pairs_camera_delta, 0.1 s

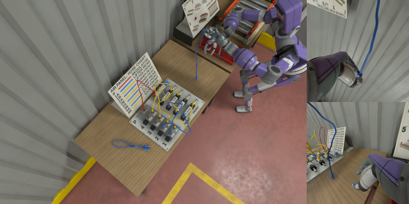R 445 -395 1755, -18 90 39, -96 -26 15, 14, tips 15 27 124, 15 67 125, 7 44 74, -10 40 66. L 314 -432 1342, -78 -2 -63, 31 86 -41, 3, tips 15 -34 124, 16 -59 125, 7 -46 63, -11 -43 56. Base. Camera 2370, -2 -43 -90

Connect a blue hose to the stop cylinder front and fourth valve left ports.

R: position x=-1 y=+2 z=+0 rotation rx=-0.2 ry=+0.1 rz=+0.0 grip=-1 thumb thumb_x=+0 thumb_y=-1 thumb_z=+0 index index_x=+0 index_y=+1 index_z=+0 middle middle_x=+0 middle_y=+0 middle_z=+0 ring ring_x=+0 ring_y=+0 ring_z=-1 | L: position x=+0 y=+0 z=+0 grip=-3 thumb thumb_x=+1 thumb_y=-15 thumb_z=-5 index index_x=+2 index_y=+14 index_z=-5 middle middle_x=+0 middle_y=+0 middle_z=+0 ring ring_x=+0 ring_y=+0 ring_z=+0 | base forward=+0 left=+0 turn_left=+0.0
